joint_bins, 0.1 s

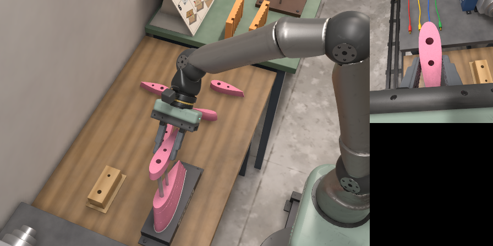R joints 18 16 18 111 49 63 63, 494 143 1080, 2 74 -67, 100 -3 0, 34. Torso joints 508. Base. Camera 221 639 1985, 24 -53 -81, -92 -38 -2

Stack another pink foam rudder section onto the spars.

127 129 128 127 128 128 127 0 128 128 128 128
